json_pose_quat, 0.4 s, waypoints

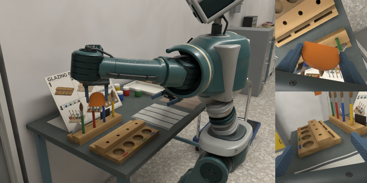R 329 -112 118, 25 96 -9, 97 -25 0, 110. L 435 254 222, 7 -5 -100, 66 75 1, 69. Base. Camera -287 925 614, 56 -75 -35, -80 -60 -1
{"right": {"position": [0.329, -0.112, 0.118], "rotation": [0.414, -0.583, -0.452, -0.534], "gripper": 0.110}, "left": {"position": [0.435, 0.254, 0.222], "rotation": [0.043, 0.354, 0.934, -0.013], "gripper": 0.069}, "base": [0.000, 0.000, 0.000]}

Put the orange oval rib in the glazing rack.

{"left": {"position": [0.416, 0.266, 0.168], "rotation": [0.057, 0.132, 0.990, -0.003], "gripper": 0.060}}
